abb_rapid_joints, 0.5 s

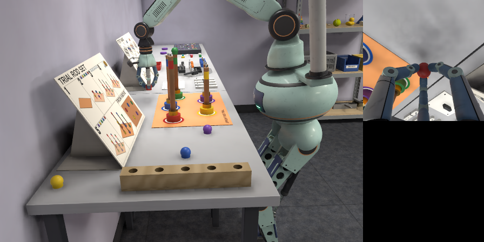R joints 14 45 83 3 46 64, 550 -146 64, 0 0 -100, 17 -98 0, 23, tips 0 -18 145, 17 10 146, -18 10 146. Torso joints 285. Base. Camera 391 1320 433, 1 -94 -35, -100 1 -4
MoveAbsJ [14.5,44.6,82.6,2.7,45.7,63.8], vmax, fine, tool0;
g_MoveTo 22.6;
Set_thumb [0.0,-17.9,144.9];
Set_index [16.7,9.9,145.5];
Set_middle [-17.8,10.2,145.6];
Set_torso [284.7];
Set_base [0.0,0.0,0.0];

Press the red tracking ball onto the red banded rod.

MoveAbsJ [8.7,31.0,89.4,1.6,52.7,70.4], vmax, fine, tool0;
g_MoveTo 7.8;
Set_thumb [0.0,4.7,131.8];
Set_index [-12.8,-7.4,122.9];
Set_middle [12.2,-6.8,123.7];
Set_base [-0.2,0.1,0.0];
